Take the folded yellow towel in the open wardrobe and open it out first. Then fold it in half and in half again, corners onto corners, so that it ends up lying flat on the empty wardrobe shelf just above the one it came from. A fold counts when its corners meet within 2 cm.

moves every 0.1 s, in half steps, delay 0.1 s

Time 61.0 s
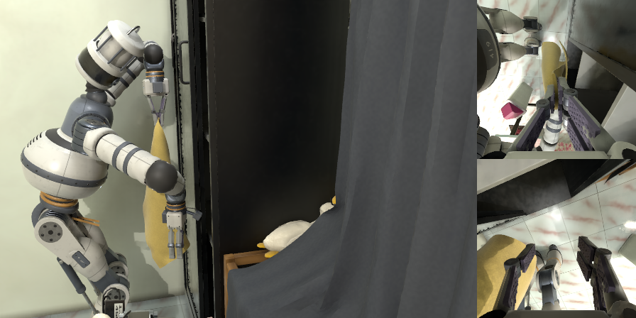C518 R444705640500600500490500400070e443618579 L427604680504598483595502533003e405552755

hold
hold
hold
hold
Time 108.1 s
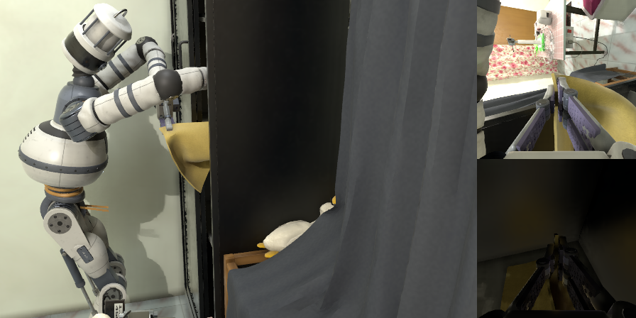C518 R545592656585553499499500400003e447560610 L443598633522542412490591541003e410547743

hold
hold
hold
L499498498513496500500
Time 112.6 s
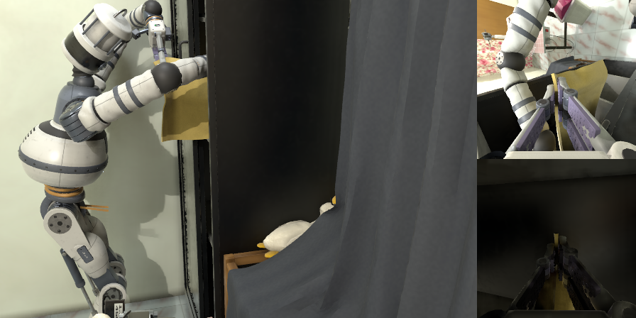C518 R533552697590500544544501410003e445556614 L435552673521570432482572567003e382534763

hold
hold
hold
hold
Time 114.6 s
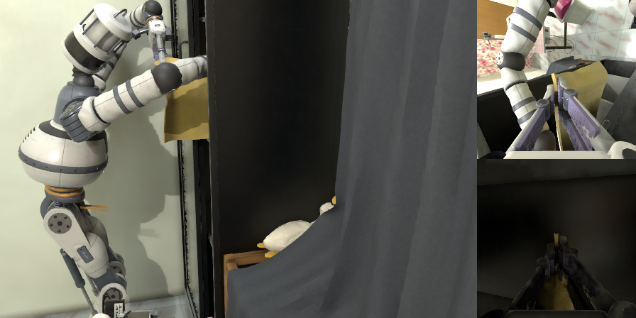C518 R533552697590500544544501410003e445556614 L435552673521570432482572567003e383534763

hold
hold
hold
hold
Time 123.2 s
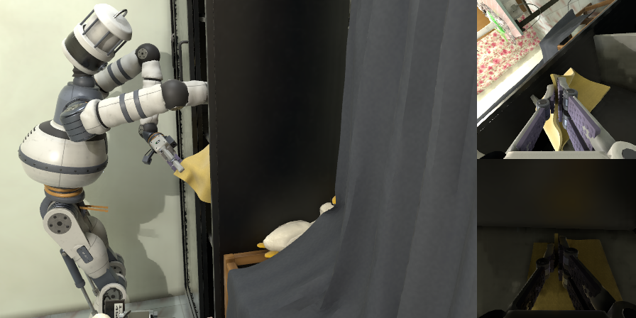C518 R541612677578559522528500404003e450569615 L448640658558540429532569565003e415551718

L530542512511498468500e531572504
L530538510512498470500e527568509
L519524506508498480500
hold
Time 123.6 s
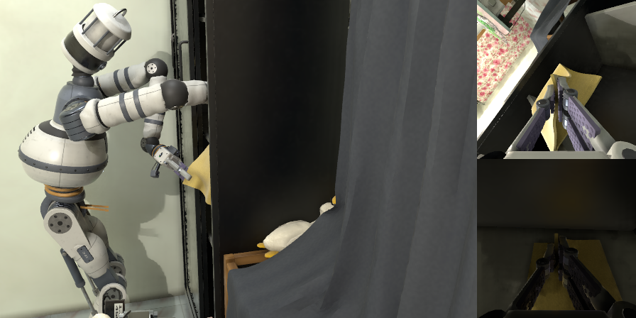C518 R541612677578559522528500404003e450568615 L454648659567531433544556570003e421565719

L503502501501500497500
hold
L500500500
hold
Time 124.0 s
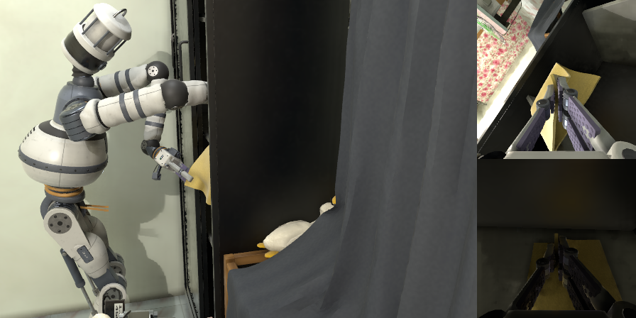C518 R541612677578559522528500404003e450568615 L454649660568530433545555570003e422567719

hold
hold
hold
hold
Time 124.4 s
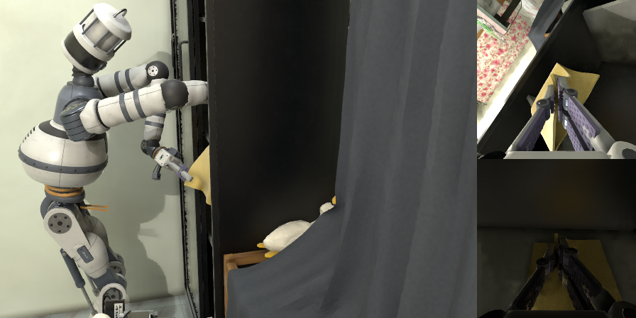C518 R541612677578559522528500404003e450568615 L454649660568530433545555570003e422567719

hold
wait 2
R498502501 L500500500500500500516e502504508
R497504499 L500500500500500500536e504506516
R495504498 Le504508521
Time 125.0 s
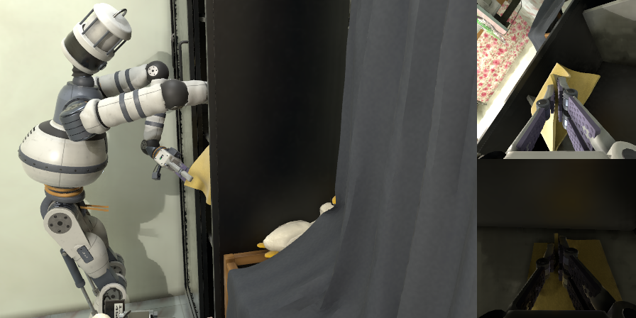C518 R541612677578559522528500404003e450568615 L454649660568530433545555570003e422567720

R495504498 L501500502500500500540
L500500500500500500540e503508519
R498504501 L499502503500500500533e504510521
R498502501 L493500508e503508519
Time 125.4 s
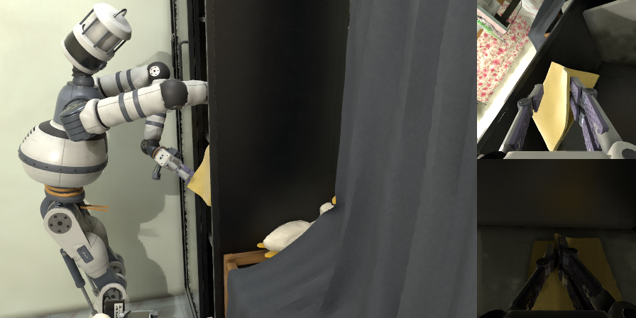C518 R540612676578559522528500404003e450568614 L454649660568530433545555570051e423569723

L483500520500500500505
L466504535
L453506550500500500503
L448508557501502497500
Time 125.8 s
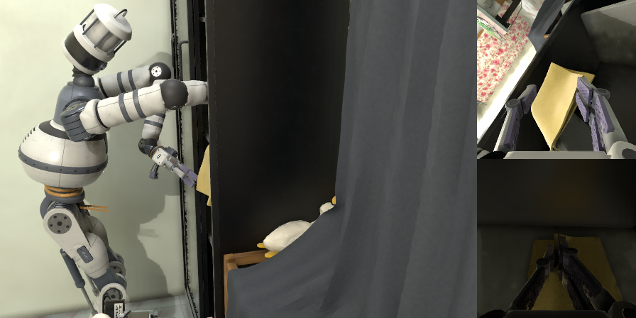C518 R539612676578559522528500404003e450568614 L450649663568531433545555570067e423570727

L450512561503502496500
L453518559511500495500
L459524556516500492500
L461532557521502487500
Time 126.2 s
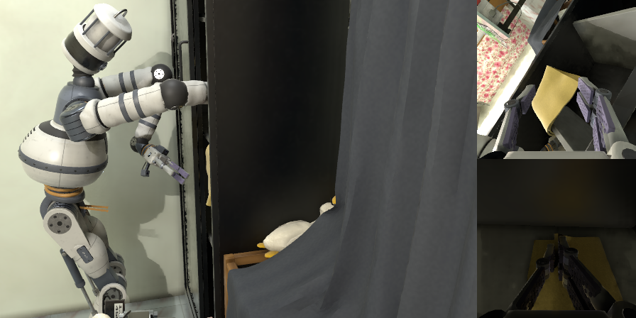C518 R539612676578559522528500404003e450568614 L440651675568531434546552572070e423572733

L462542559522502487500
L462550559522500487500
L465558560521500489500
L467564563523500488500
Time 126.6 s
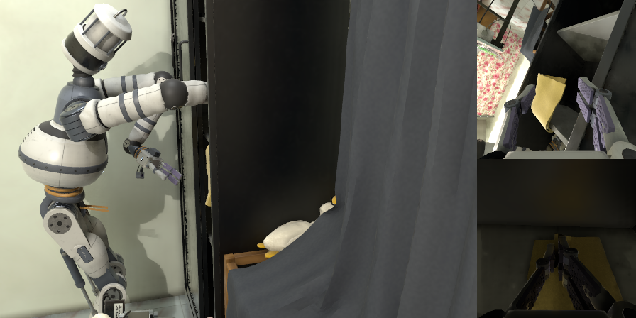C518 R539612676578559522528500404003e450568614 L432658687570535438551537578070e424580735

L469566563521500489500
L479544539514500493500
L490520516
hold
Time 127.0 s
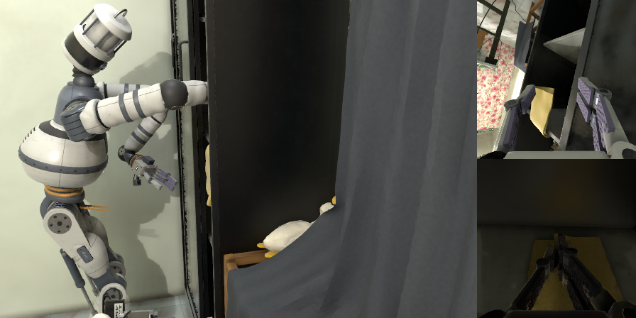C518 R539612677578559522528500404003e450568614 L427670698572537442553523581070e424594737

hold
hold
hold
hold
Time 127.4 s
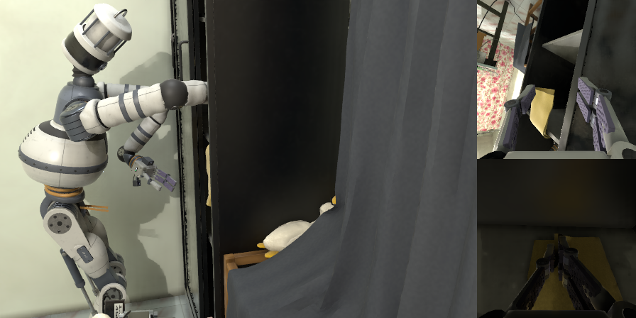C518 R539612676578559522528500404003e450568614 L426670698573538443553522582070e424594737

hold
hold
hold
hold
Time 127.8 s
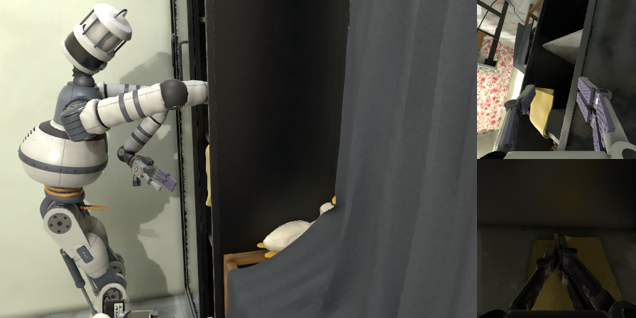C518 R539612676578559522528500404003e450568614 L426670698573538443553522582070e424594737

R503502501500500500515
R505502502500500500532
R505500502
R505498502500500500540
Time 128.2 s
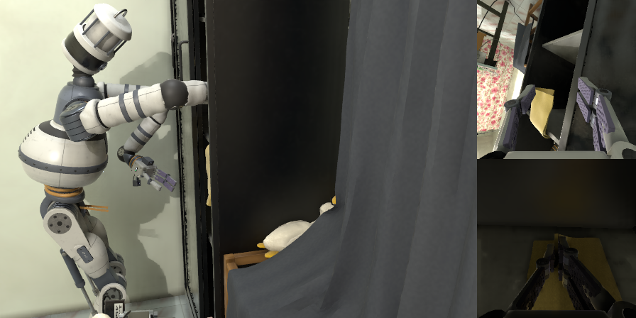C518 R540612677578559522528500404006e450568614 L426670698573538443553522582070e424594737

R503496501500500500540
R500494500500498500529
R497488499
R495480498501500502504
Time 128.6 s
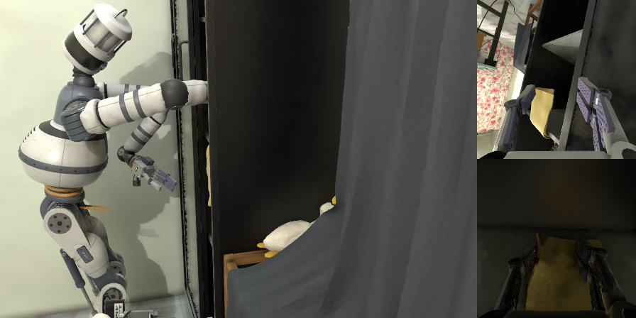C518 R540611677577559523528500404062e450568615 L426670698573538443553522582070e424594737

R485464496
R475448495500500504505
R469438491498500505500
R465436488498500505509
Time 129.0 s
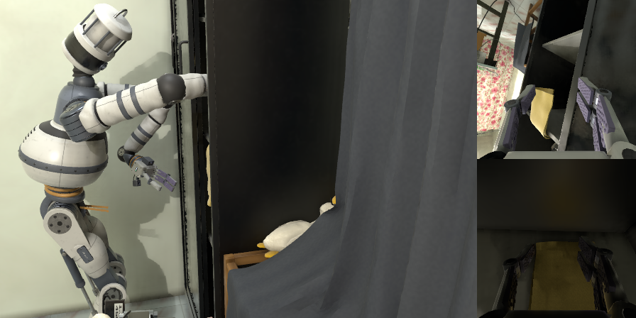C518 R537603676577560523528500404071e448564613 L426670698573538443553522582070e424594737

R462438486497500508500e483470475
R459440480498500510509
R455442473498500510500
R454444471498500510500
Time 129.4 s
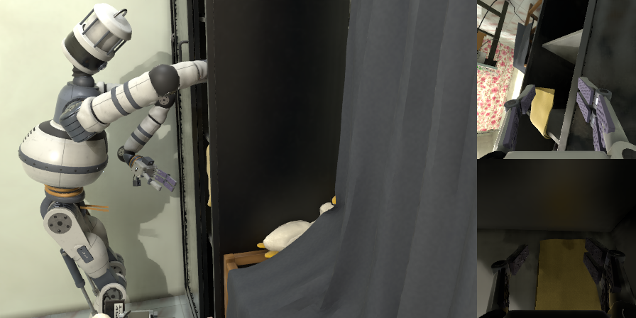C518 R529591673574564522528500404090e445557608 L426670698573538443553522582070e424594737

R468462480
R487486491497500504500
hold
hold
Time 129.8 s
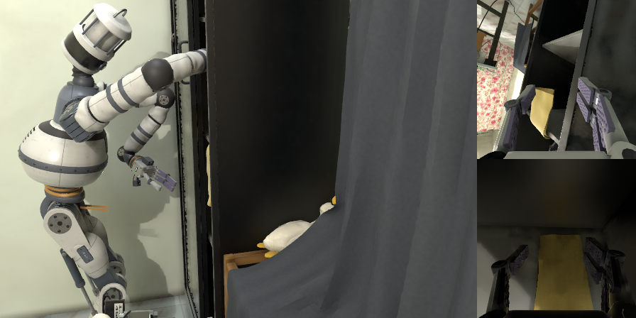C518 R523584669571567521528500404090e441552603 L426670698573538443553522582070e424594737

hold
R480498487507510510497 L500500500
R463498476513522518494
R451498469518528522500
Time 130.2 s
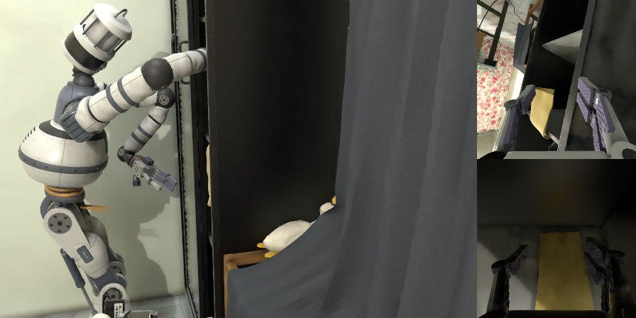C518 R521584668570569520524504403090e441552603 L426670698573538443553522582070e424594737

R448500468518528522500
R445502470519526524500e488498468
R441502471519528524493e487498469
R437502473519528524500
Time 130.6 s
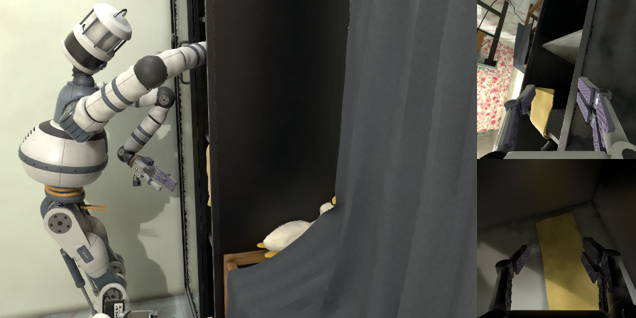C518 R511584662562576517504519402080e437549597 L426670698573538443553522582070e424594737

R436506474519528524500
R432502476519528524497
R432504476518528527494
R430506477518526527500
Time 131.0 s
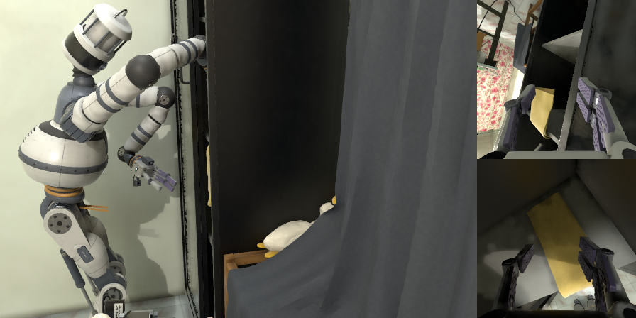C518 R498585657554583516482530407071e434548590 L426670698573538443553522582070e424594737

R427508478519526524497
R422512478517524525500e479508459
R416518479517520525497e482518455
R407536479518518527500
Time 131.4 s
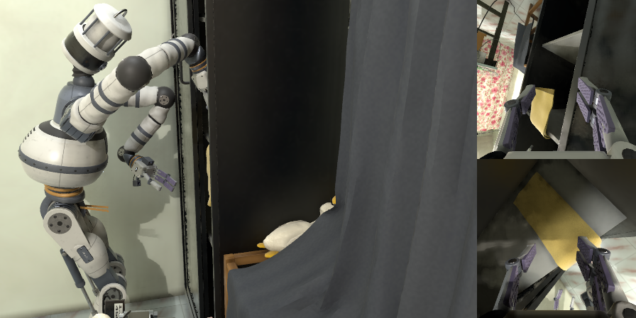C518 R483586652543588519461537416065e429548583 L426670698573538443553522582070e424594737

R401554480518516527496
R404564483516516528500
R413572487515514526500
R431580496516502519500
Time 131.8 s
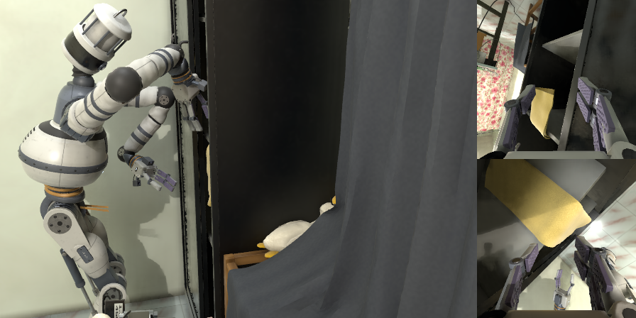C518 R464597649531592525446539426060e424554572 L426670698572538443553522582070e424594737

R447586502518486509500
R460596509516474501500
R465604515516468496500
R469610522516466492500
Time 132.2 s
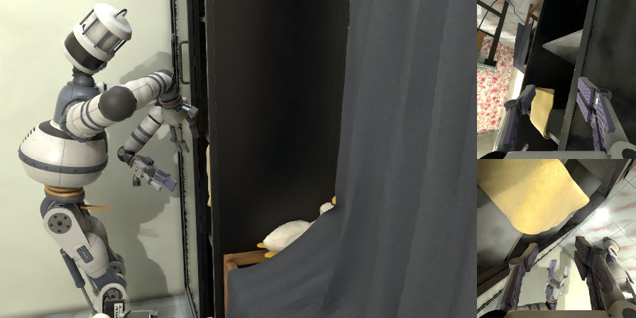C518 R455615649524590538451545425060e421564564 L426670698572538443553522582070e424594737

R472612525518466491500
R479608524520470490500
R484602521524474490500
R487600520530484489500
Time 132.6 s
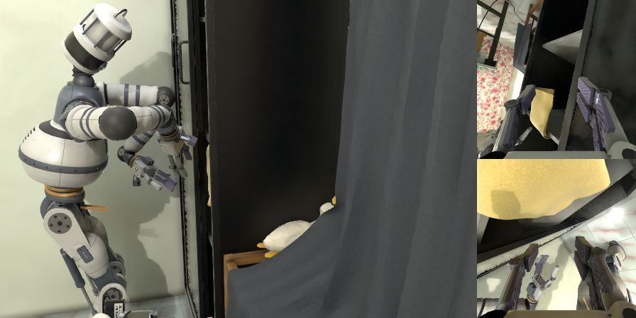C518 R450636654519583553471556423060e421576560 L426670698572538443553522582070e424594737

R490598516536492487500e483570484
R491592513538496488500
R493580508538496488500
R493560504533496490500
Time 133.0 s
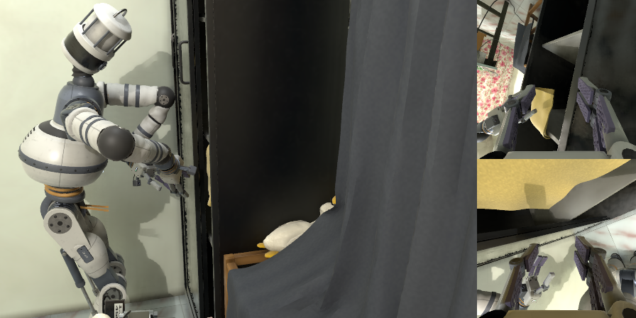C518 R449655658521566572481575437060e420588557 L426670698573538443553522582070e424594737

R493540499527498491500
R496528497523500493500
R500524496521500494500
R504522494521500494500
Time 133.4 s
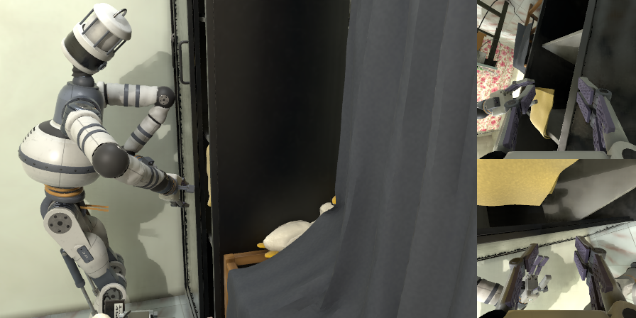C518 R448663659523550584486587452060e416599556 L426670698572538443553522582070e424594737

R507520492521500494500
R509522491523502493500
R515524490530502489500
R520526490535504489500e487554515
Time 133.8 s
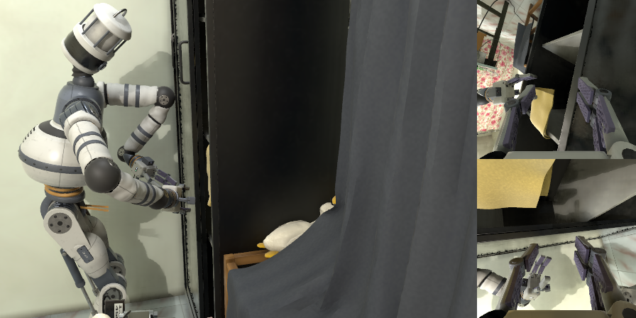C518 R449667657525535590490594467060e410608555 L426670698572538443553522582070e424594737

R521524489538504488500e502552521
R522522491538504488500e510552529
R521524492537504488500e512556537
R520518495537504488500e512556543
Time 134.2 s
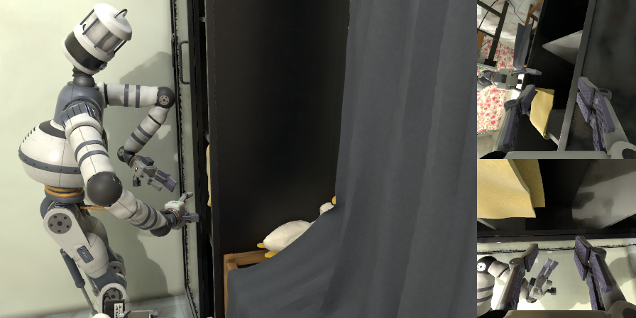C518 R453672655529508595498600492060e409619559 L426670698572538443553522582070e424594737

R514518497533508486500e509558545
R511518499530514483505e502558544
R510516502527520482500e493560544
R510516502526522480508
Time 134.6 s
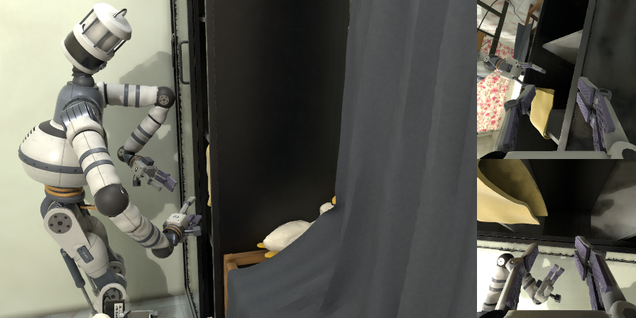C518 R457675654535483592509598515060e411630567 L426670698573538443553522582070e424594737

R508516503526524480500
R509514504526524480503
R509514504524524481500
R511512504524524481503
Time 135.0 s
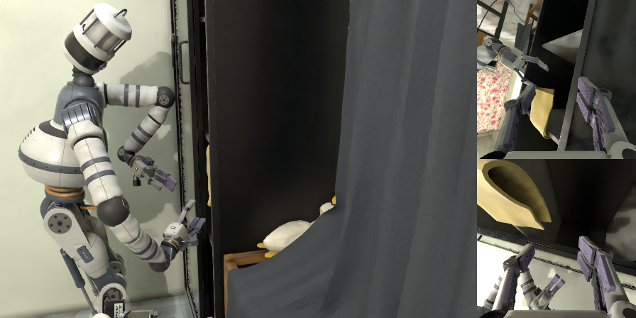C518 R459678654545462581526592529072e408643578 L426670698573538443553522582070e424594737

R511510504526524480500
R511506504522524482503
R511504504513530487500
R512502501504536489503
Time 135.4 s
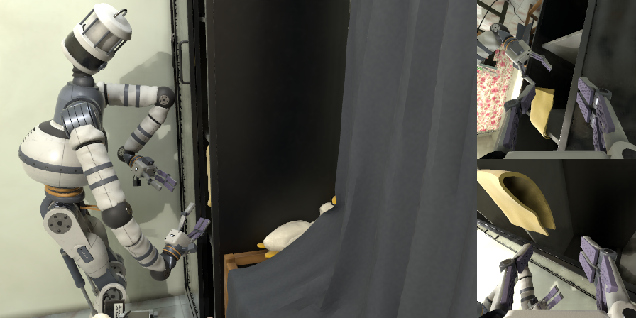C518 R461680654551444565543582537078e406653595 L426670698573538443553522582070e424594737

R513500500498538492500
R513500498496538493503
R512500496496538493500
R513500496498538492503
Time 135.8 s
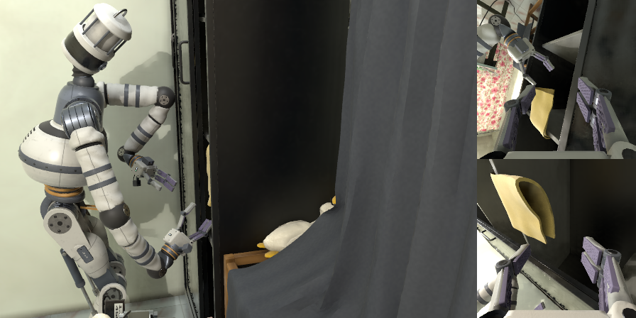C518 R463681654562441551556579523084e403656601 L426670698573538443553522582070e424594737

R517500494498540492500e484514544
R515502495498538492503
R516502492498538492500
R514500493498534492500
